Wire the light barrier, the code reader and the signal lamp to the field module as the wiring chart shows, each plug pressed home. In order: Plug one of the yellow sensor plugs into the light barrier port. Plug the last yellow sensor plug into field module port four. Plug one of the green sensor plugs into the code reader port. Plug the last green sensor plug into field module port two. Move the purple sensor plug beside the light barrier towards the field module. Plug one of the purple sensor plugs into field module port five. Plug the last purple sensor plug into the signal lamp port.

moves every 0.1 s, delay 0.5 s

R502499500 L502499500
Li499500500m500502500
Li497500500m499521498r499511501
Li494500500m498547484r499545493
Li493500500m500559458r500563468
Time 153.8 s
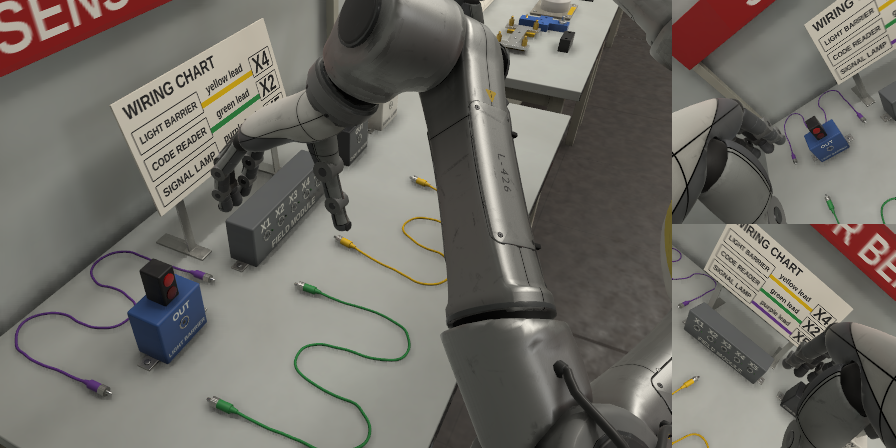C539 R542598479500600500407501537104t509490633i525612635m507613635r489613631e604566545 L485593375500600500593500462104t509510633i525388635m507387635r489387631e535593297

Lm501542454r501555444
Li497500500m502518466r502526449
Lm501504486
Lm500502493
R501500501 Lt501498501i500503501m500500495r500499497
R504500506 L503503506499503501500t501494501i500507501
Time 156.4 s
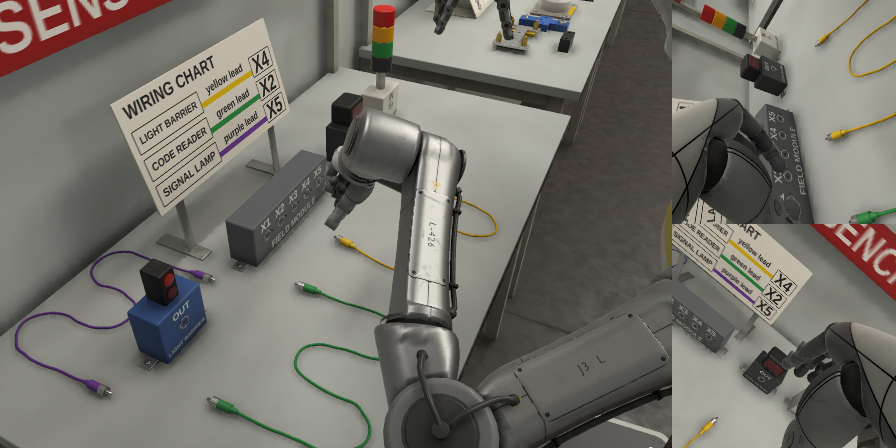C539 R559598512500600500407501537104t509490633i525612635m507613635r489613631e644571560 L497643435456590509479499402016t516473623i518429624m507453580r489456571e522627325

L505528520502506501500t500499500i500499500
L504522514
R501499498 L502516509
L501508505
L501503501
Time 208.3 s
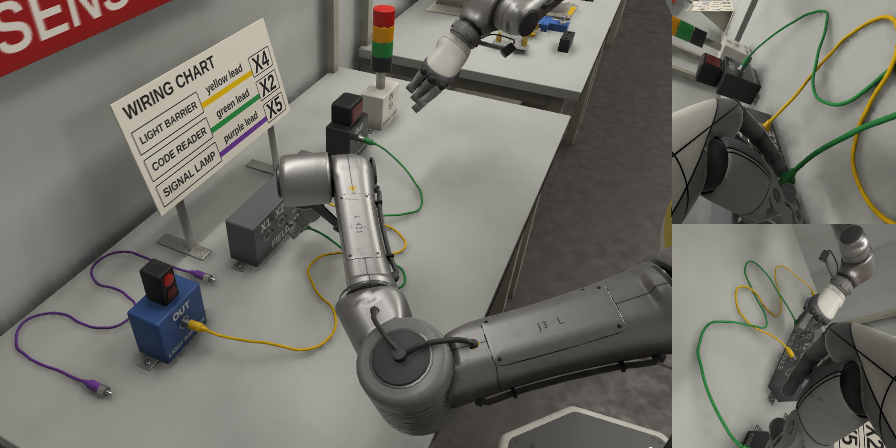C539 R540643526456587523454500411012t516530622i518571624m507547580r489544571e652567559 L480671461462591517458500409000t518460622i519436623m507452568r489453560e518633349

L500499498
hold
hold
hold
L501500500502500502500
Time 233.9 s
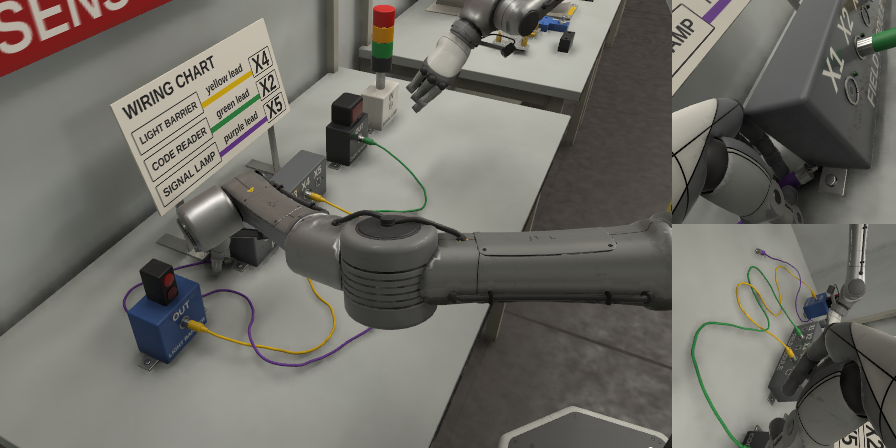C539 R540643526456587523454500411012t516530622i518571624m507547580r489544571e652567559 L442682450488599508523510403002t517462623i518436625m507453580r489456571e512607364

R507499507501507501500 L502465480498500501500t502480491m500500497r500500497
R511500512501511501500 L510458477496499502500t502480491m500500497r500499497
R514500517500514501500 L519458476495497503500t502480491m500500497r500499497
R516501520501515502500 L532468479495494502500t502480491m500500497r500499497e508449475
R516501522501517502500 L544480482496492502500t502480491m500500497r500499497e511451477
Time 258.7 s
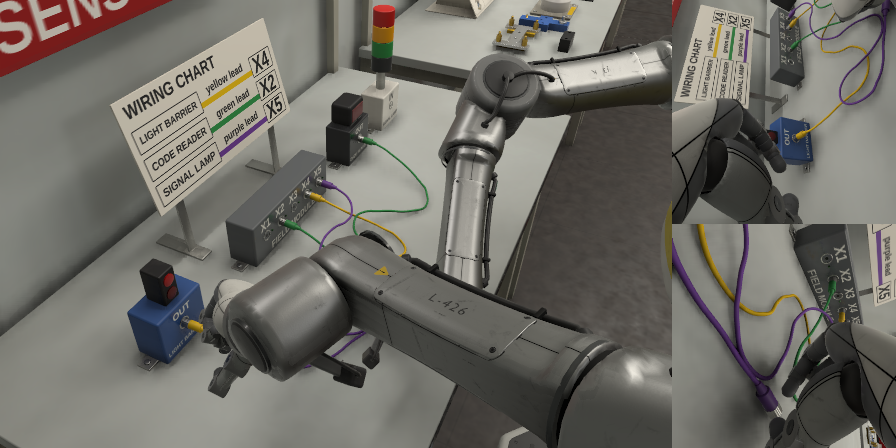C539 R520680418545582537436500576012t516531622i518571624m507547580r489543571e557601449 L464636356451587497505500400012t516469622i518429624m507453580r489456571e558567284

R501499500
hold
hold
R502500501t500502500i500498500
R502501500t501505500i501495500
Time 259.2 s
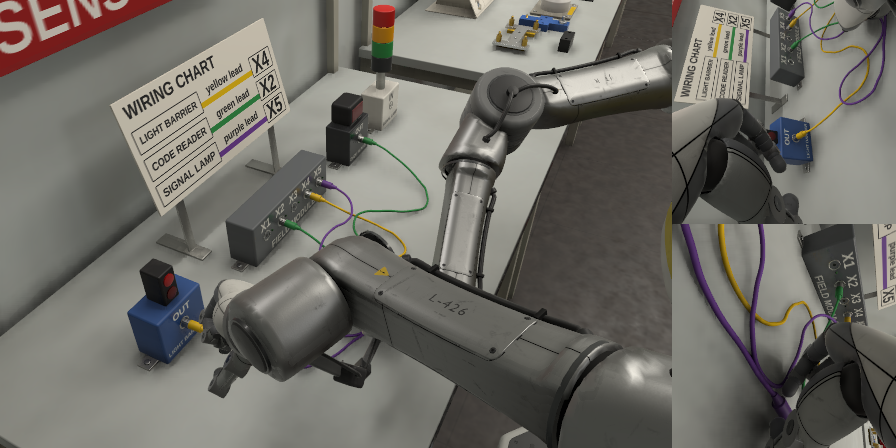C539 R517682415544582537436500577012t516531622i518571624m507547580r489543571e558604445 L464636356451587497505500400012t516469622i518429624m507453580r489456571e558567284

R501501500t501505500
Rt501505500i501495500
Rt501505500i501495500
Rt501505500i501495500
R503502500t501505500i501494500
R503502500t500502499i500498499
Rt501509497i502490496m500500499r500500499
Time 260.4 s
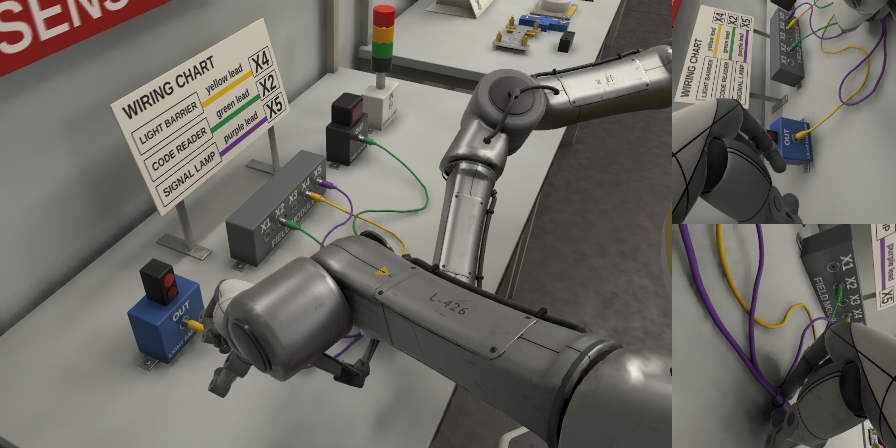C539 R517682415544582537436500577002t518539623i518567624m507547580r489543571e559604444 L464636356451587497505500400012t516469622i518429624m507453580r489456571e557567284

R509472535499488501500t501510497i499489495m500500497r500500497e496461542
R512484550499483501500t501512495i500487493m500500497r500501497e501449546
R514493558499480500500t501514494i502485492m500500497r500501497e506449546
R516497559499480500500t502516493i503483491m500500497r500501497e509463553
R517500558498480501500t502518492i504481490m500500497r500501498e512476560
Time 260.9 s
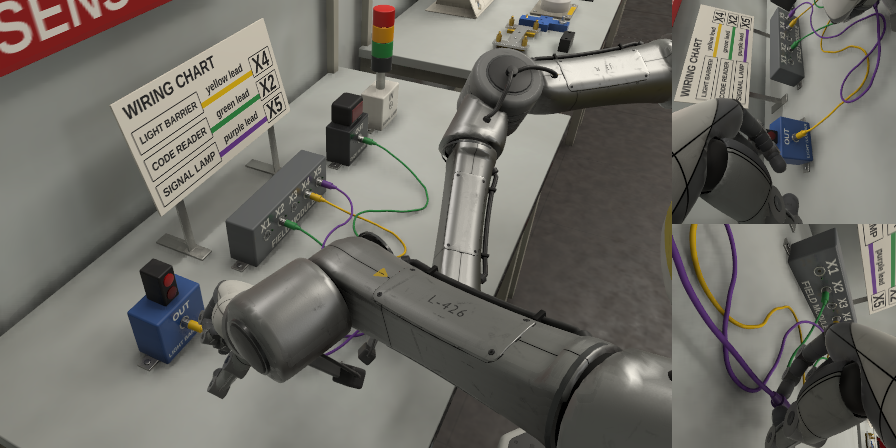C539 R518673417543582538433500574000t518541622i521565624m507547575r489543566e558598448 L464636356451587497505500400012t516469622i518429624m507453580r489456571e558567284

R516502558498480500500t502520491i504480489m500501498e515487563
R515502558498480500500t502520491m500501498r500502499e520494569
R514501559498480500500t502520491m500501499
R515500560498480500500t501520491
R516500561498480500500t501520491e542495568
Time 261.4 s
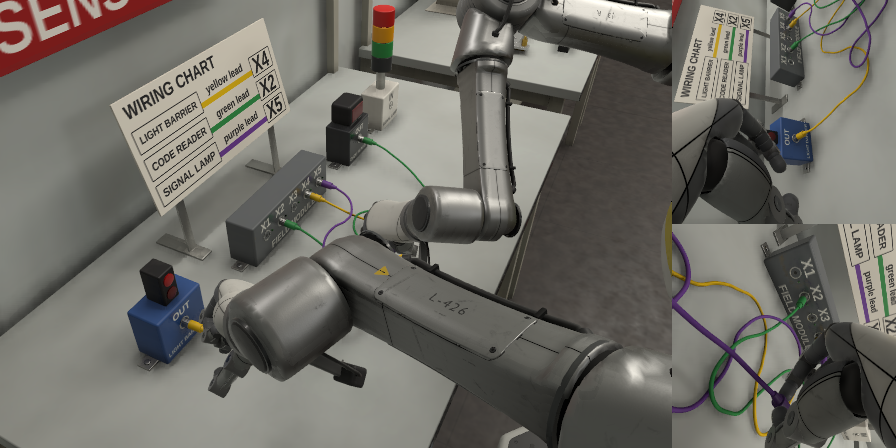C539 R523667445526584548412500547000t518541622i520565624m507547570r489545562e559574474 L464636356451587497505500400012t516469622i518429624m507453580r489456571e557567284

R517501561498480500500t501520491
R517501560498480500500t501521491e564513575
R517500560498479500500t501521491e579524576
R516498562498480500500t501520490e587521564
R514499562498480500500t501520490
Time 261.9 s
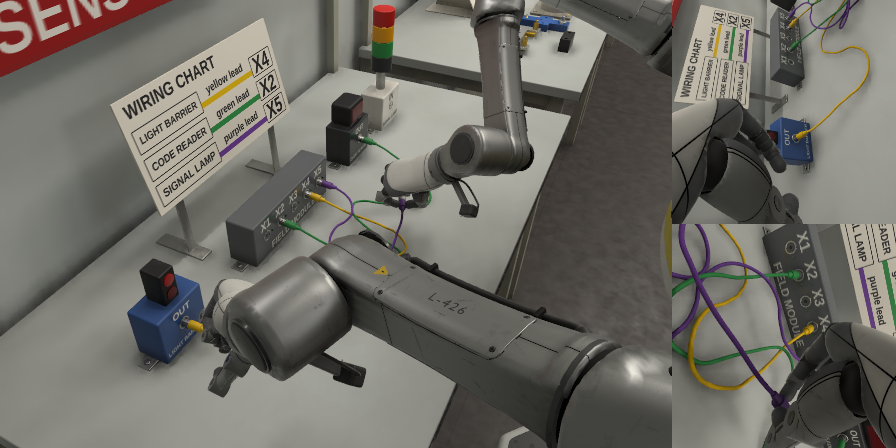C539 R530668478505586551400501509000t518541622i518565624m507548568r489547560e572568512 L464636356451587497505500400012t516469622i518429624m507453580r489456571e558568284

R513500562497479500500t500520490e581510532
R512501562497479499500t500520491e572507521
R512500562498480499500t500520491e557501511
R512500561498480500500t500520490e541496504
R513500561498480500500t500520490
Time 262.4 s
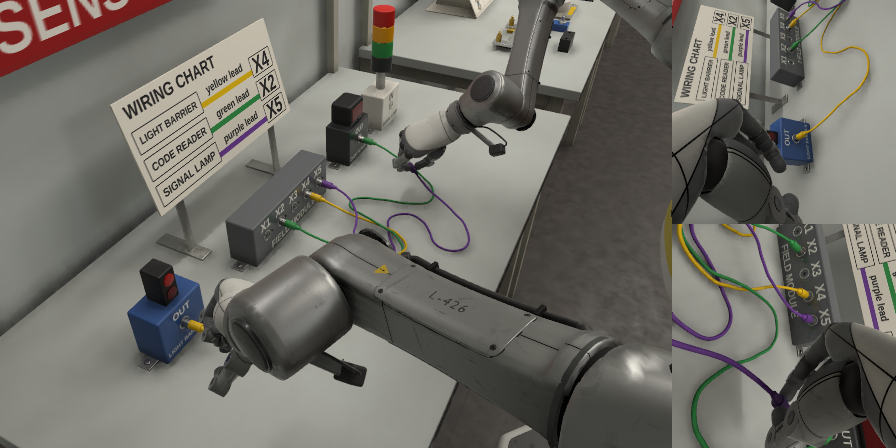C539 R537668510487587547404501471000t518541622i518565624m507548568r489547560e609574550 L464636356451587497505500400012t516469622i518429624m507453580r489456571e558568284

R514500561498480499500t500520490
R513500560498480498500t500520490
R508500555498483498500t499520490e495509502
R502500548499486499500t499520490e491518504
R493502537500491499500t499520490e482517503
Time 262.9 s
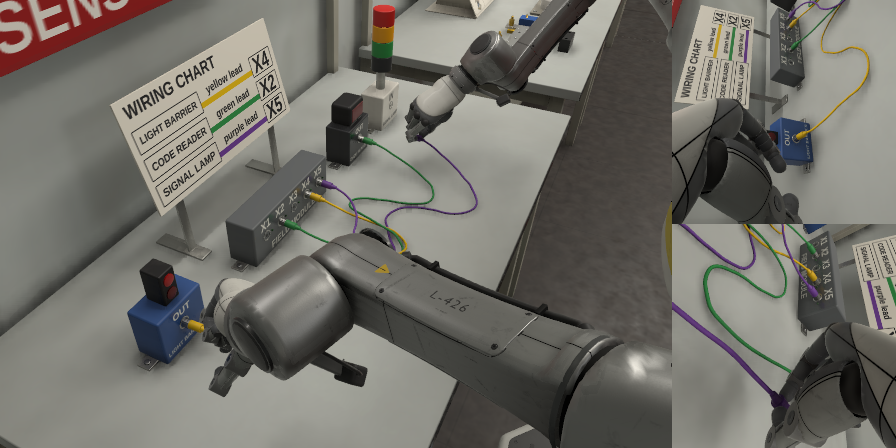C539 R543669542471589536423501436000t518541622i518565624m507548568r489547560e644575561 L464636356451587497505500400012t516469622i518429624m507453580r489456571e557567284

R484502525500496499500t499520490e475513501
R483501514t499520490
R487500508500500500500t498515493i503485492
R493498503t497510496i502491496m500500499r499500499
R498498501t497509496
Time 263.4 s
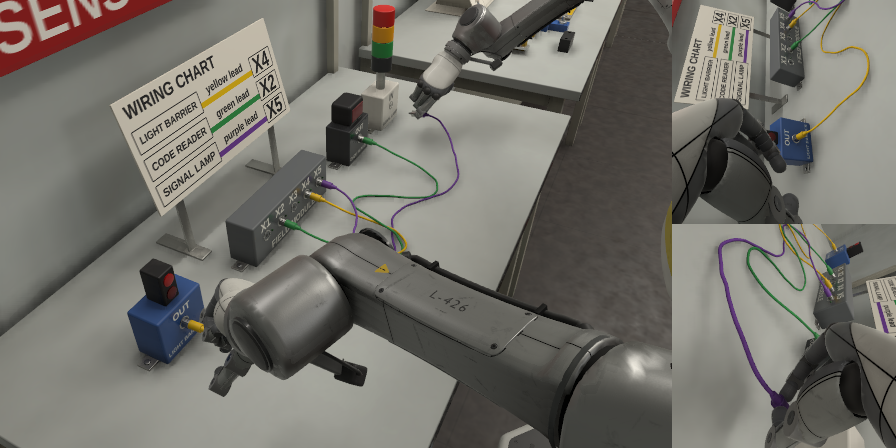C539 R548670570464590523448500414000t518541622i519564624m507548568r489547560e648578562 L464636356450587497505500400012t516469622i518429624m507453580r489456571e557568284

Rt497510496
Rt497510496
Rt497510496m500500501r500500501
Rt496510496
Rt496510496
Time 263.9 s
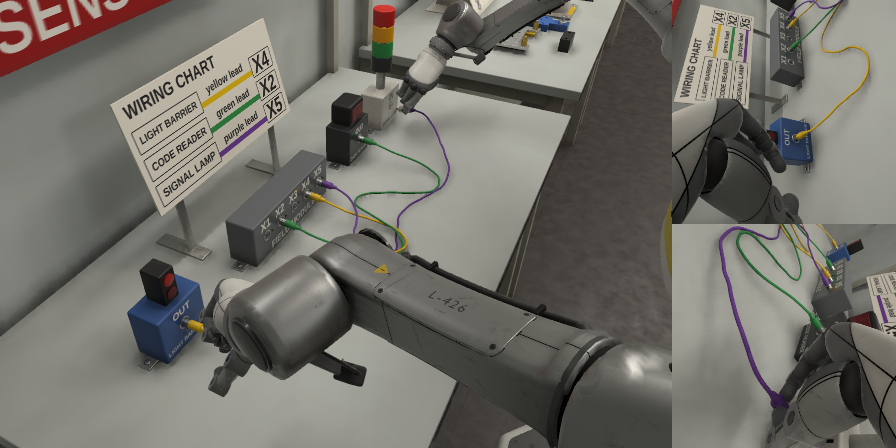C539 R541671576464591521450500413000t518540622i519565624m507548567r489547560e639582562 L464636356451587497505500400012t516469622i518429624m507453580r489456571e558568284

R501499499t496510496
Rt496510496
Rt496510496
Rt496510496
Rt496510496
Rt496510496
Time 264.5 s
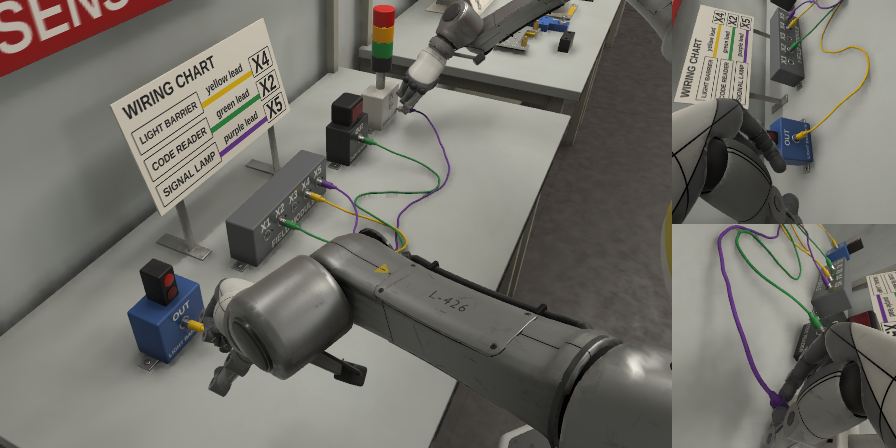C539 R541671576464591521450500413000t518540622i519565624m507548568r488547560e639582562 L464636356451587497505500400012t516469622i518429624m507453580r489456571e558568284

R500499500501500502500t496510496
R499499501503500504500t496510496
R499498501504500506500t496510496
R499498501504500507500t496510496
R499498501503500505500t496510496
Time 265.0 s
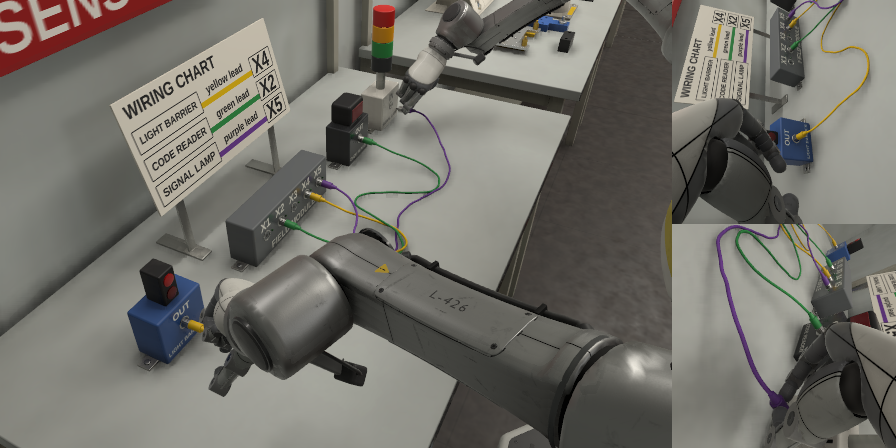C539 R541671576464591521450500413000t518541622i519564624m507548568r488547560e639582562 L464636356451587497505500400012t516469622i518429624m507453580r489456571e558568284

R499499502502500504500t496510496
R498499501501500503500t496510496
R497499502t496510496
R496498502t496510496
R497499501t496510496
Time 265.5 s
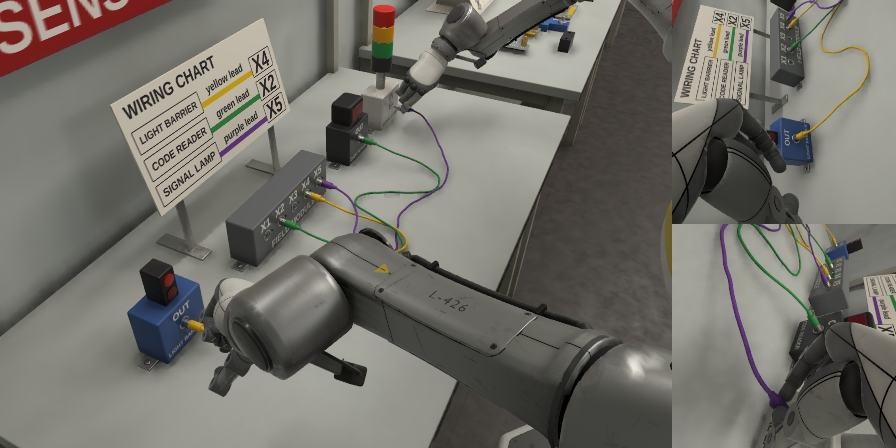C539 R539671577457586526450501413000t518540622i519565624m507548568r488547560e643584562 L464636356451587497505500400012t516469622i518429624m507453580r489456571e558568284

Rt496510496
R499500501t497512495i502489495
R499500501t497514494i502487494
R499500501t497516493i502485493
Rt497518492i502484492
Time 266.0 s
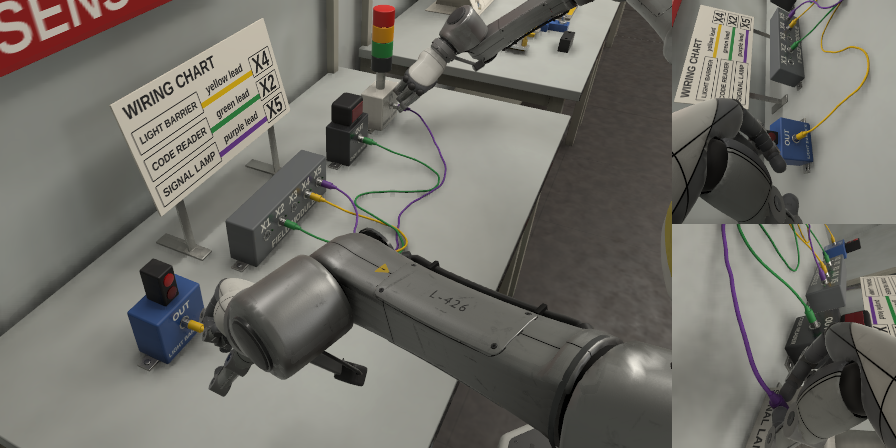C539 R537671578454584527450500414000t518540622i519565624m507548568r488547560e643586563 L464636356451587497505500400012t516469622i518429624m507453580r489456571e558568284

R499499500t498520491i503482490
R499499501t498521490i503481489
Rt498520490
R500501500t501515494i502487493
Rt501514494
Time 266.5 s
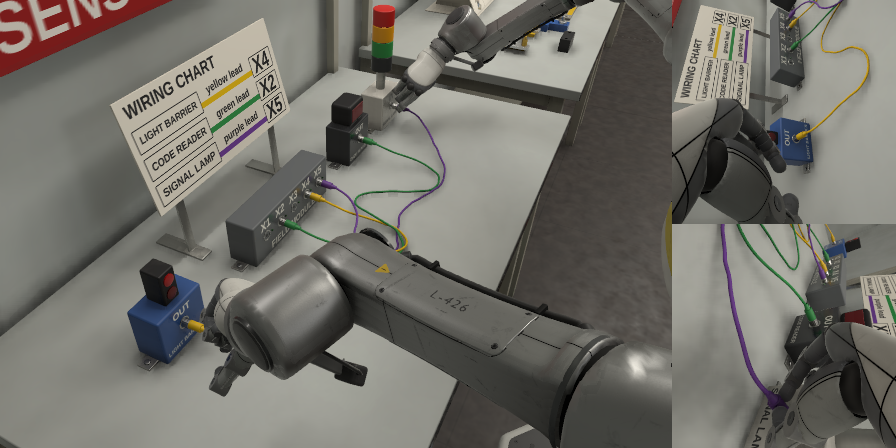C539 R537671578453584527450500414000t518541622i519564624m507548568r488547560e642586563 L464636356450587497505500400012t516469622i518429624m507453580r489456571e557568284

R502498499t499497503i496503504m500499512r501497511
Rt500499502i499500503
hold
Ri500496500
Rt501506498i501494497r500500499
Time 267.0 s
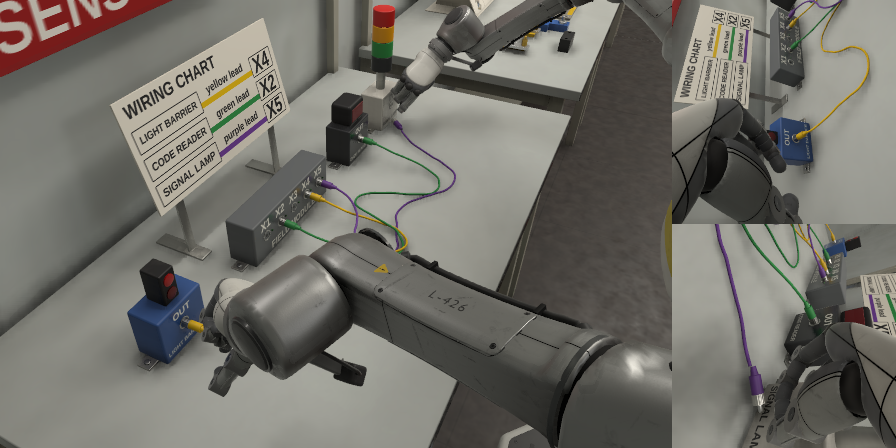C539 R536671579453584527450500414000t519547619i523557620m507548568r488547560e642586563 L464636356451587497505500400012t516469622i518429624m507453580r489456571e557568284

R502498499t501508497i501493496m500500499
R506496497t500501498i501499498r500500499
R509494493500501500500t498490500i499508500m499500500r500500501
R509493487500505501500t497485501i498512500m499500501
R506495481501509501500t498487501i498511501
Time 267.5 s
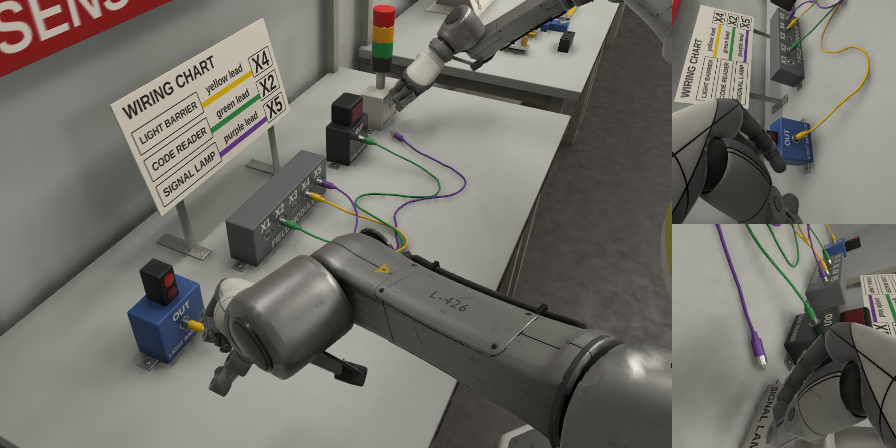C539 R536671579453584527450500414000t519545623i519558624m507547580r489544571e642586563 L464636356451587497505500400012t516469622i518429624m507453580r489456571e558568284

R498501477501513501500
R491505476501516501500
R490506478501516501500
R492505481501514501500
R494504484501512501500
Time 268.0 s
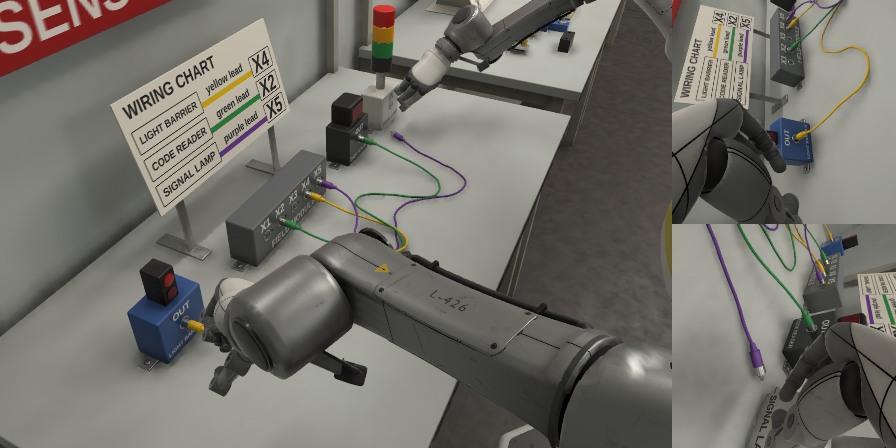C539 R539669576454584529447500415001t518538622i519564623m507547579r489544571e646584563 L464636356451587497505500400012t516469622i518429624m507453580r489456571e558568284

R496503486501510501500
R497501490501507501500
R498500493501504501500
hold
hold
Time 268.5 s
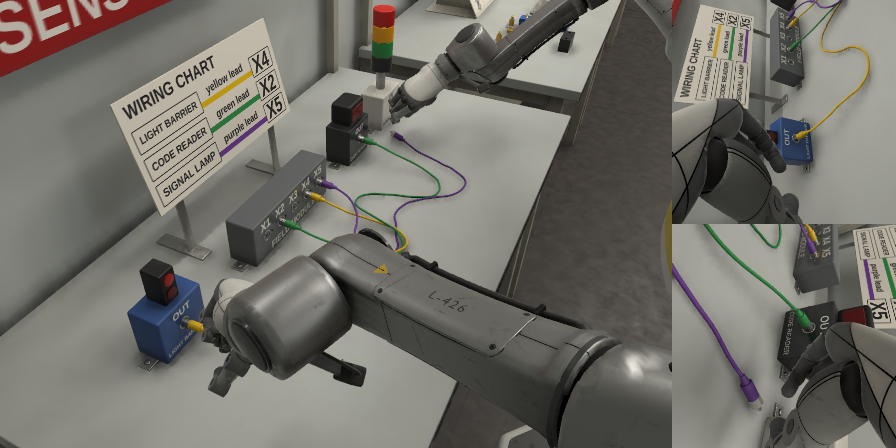C539 R536672564464583543424501435012t516531623i518570624m506547580r489544571e647584563 L464636356451587497505500400012t516469622i518429624m507453580r489456571e557568284

R501504500
R501508500
R501512500
R502514500
R502514501
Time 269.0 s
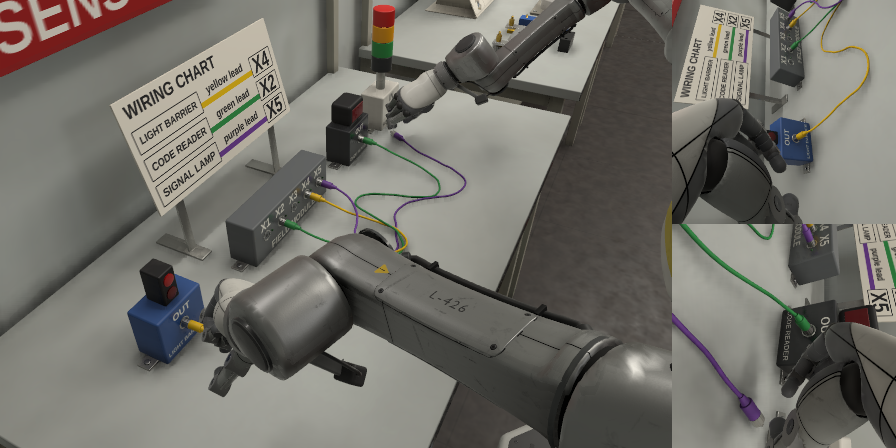C539 R534672560467582547419501442012t516531623i518570624m506547580r489544571e646586563 L464636356451587497505500400012t516469622i518429624m507453580r489456571e558568284

R501511501
R501509500
R501506499
hold
Ri500501500
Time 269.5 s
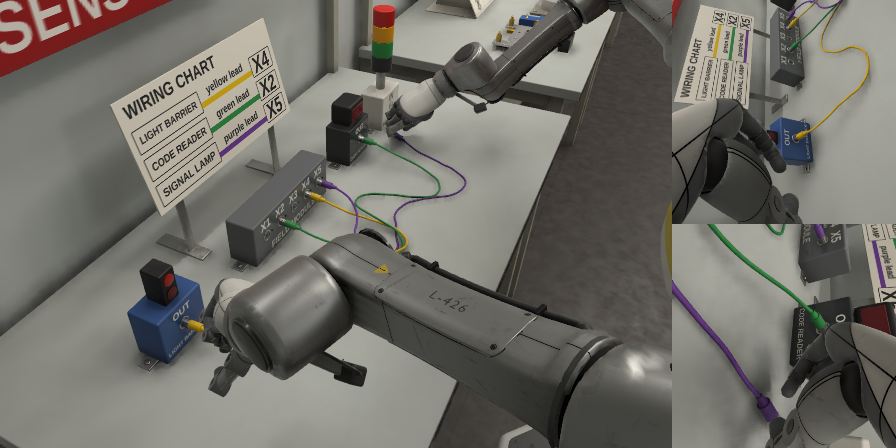C539 R535678560467582547419501442012t516531623i518570624m506547580r489544571e645591564 L464636356451587497505500400012t516469622i518429624m507453580r489456571e558568284

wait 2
R501501499t501504499i500497500
R501502499t501506499i500496500
Rt501505500
Rt501504500i501495500
Rt501504500
Rt501505500i501495500
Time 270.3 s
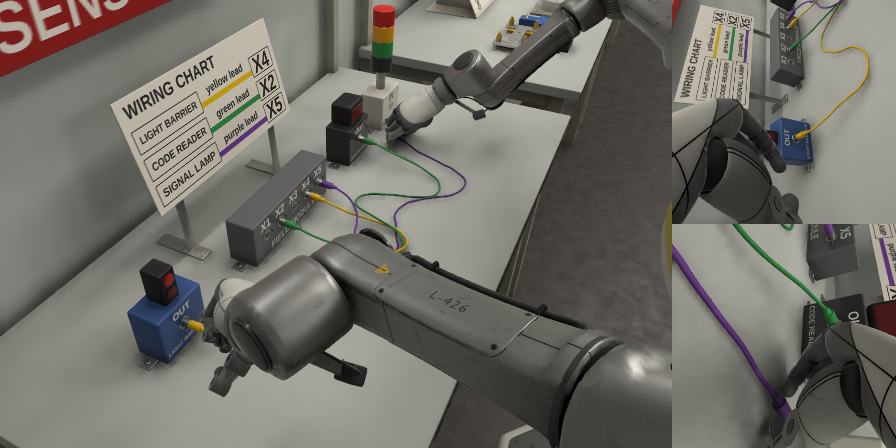C539 R534682560467582547419501442012t516531623i518570623m506547580r489544571e645595564 L464636356451587497505500400012t516469622i518429624m507453580r489456571e557568284

Ri501495500
Rt500503499i500496498
Rt501510496i502489495m500500498r500500498
R502501501t502517492i504482490m500500496r500500497
R502493501t502518492i504481490r500500497
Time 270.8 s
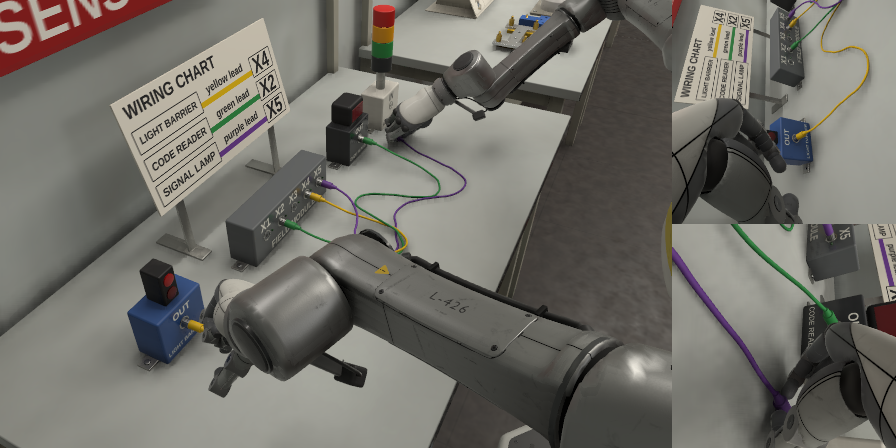C539 R534682560467582547419500442003t518538622i518567624m506547580r489544571e645596564 L464636356451587497505500400012t516469622i518429624m507453580r489456571e557568284

R502483501t502519492m500500497r500500497
R503469501500499500500t502516493i499484492m500500497r500500497
R506461502500498500500t501510496i495490495m501500497r500500497
R516465506499492499500t501508497i495491496m501500497r500500497
R526476511498486498500t502511496i500489495m500500497r500501497
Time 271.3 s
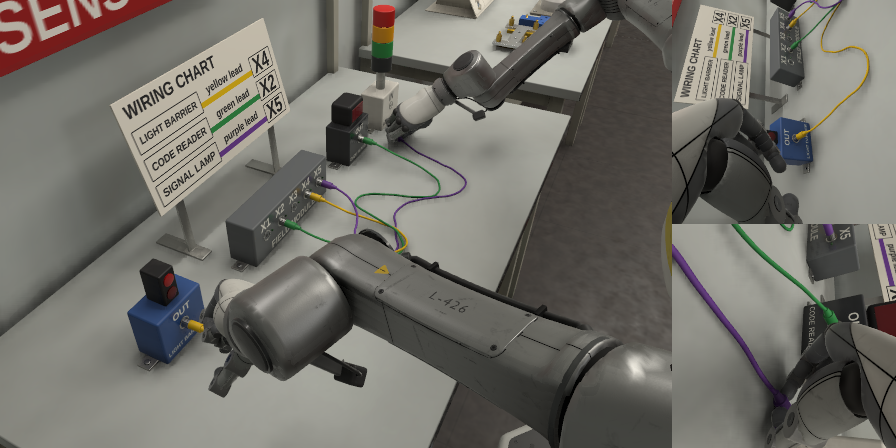C539 R534682560467582547419500442000t518540622i520565623m506547578r489544569e645595564 L464636356451587497505500400012t516469622i518429624m507453580r489456571e557568284

R527491515497483498500t502514495i501488495m500500497r500501497
R523504518497482497500t502516493i502486493m500500497r500501497
R515512520498483497500t503518492i503484492m500501497r500501498
R506514521499485497500t503520491i504482491
R495512520499489498500t503519491r500502499
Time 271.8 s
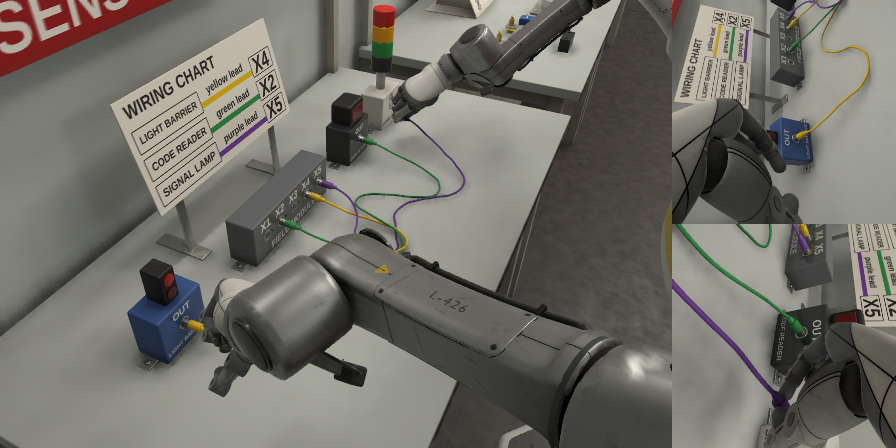C539 R538667562464582545422501437000t518540622i519565623m507547573r489544565e650582562 L464636356451587497505500400012t516469622i518429624m507453580r489456571e558568284

R486508517499494499500t503519492i499481490
R484504511t503516493i493484491
R488502506t503511496i493488494m500501499
R494500503t503509496i497490495
Rt503508497i494491495
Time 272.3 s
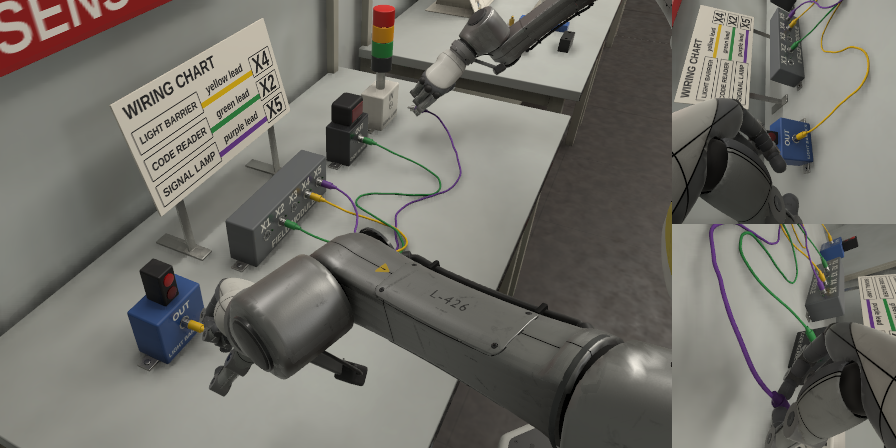C539 R547669571456585529446501416000t518541622i524565623m507548568r489545561e652578562 L464636356450587497505500400012t516469622i518429624m507453580r489456571e557568284

Rt504509496i499491496
Rt504510496i501493497
Rt504510496m500499501
Rt504510496
Rt504510496i501492497
